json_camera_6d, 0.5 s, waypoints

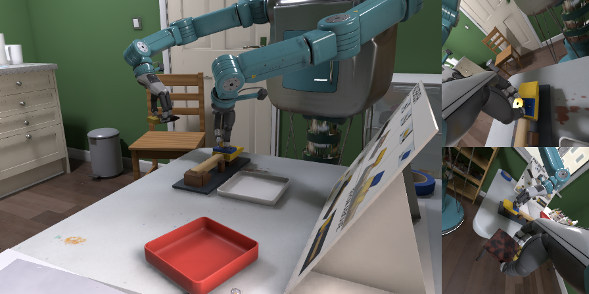R -192 -97 1136, 2 95 30, 60 23 -76, 51, tips 16 12 124, 22 78 125, 4 78 125. L 11 -15 979, 1 95 31, 22 30 -93, 19, tips 14 -31 123, 20 -65 125, 3 -64 124. Base. Camera 1098, -2 -95 -30
{"right": {"position": [-0.192, -0.097, 1.136], "rotation": [0.796, -0.196, 0.572, 0.605, 0.227, -0.763], "gripper": 0.051, "thumb": [0.016, 0.012, 0.124], "index": [0.022, 0.078, 0.125], "middle": [0.004, 0.078, 0.125]}, "left": {"position": [0.011, -0.015, 0.979], "rotation": [0.976, -0.081, 0.204, 0.219, 0.296, -0.930], "gripper": 0.019, "thumb": [0.014, -0.031, 0.123], "index": [0.020, -0.065, 0.125], "middle": [0.003, -0.064, 0.124]}, "base": [0.000, 0.000, 0.000]}

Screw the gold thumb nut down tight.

{"right": {"position": [-0.192, -0.097, 1.136], "rotation": [0.796, -0.196, 0.572, 0.605, 0.227, -0.763], "gripper": 0.036, "thumb": [0.017, 0.032, 0.121], "index": [0.021, 0.066, 0.123], "middle": [0.004, 0.071, 0.123]}, "left": {"position": [0.011, -0.015, 0.979], "rotation": [0.991, -0.056, 0.120, 0.131, 0.299, -0.945], "gripper": 0.004, "thumb": [0.015, -0.043, 0.120], "index": [0.020, -0.053, 0.122], "middle": [0.004, -0.061, 0.123]}, "base": [0.000, 0.000, 0.000]}
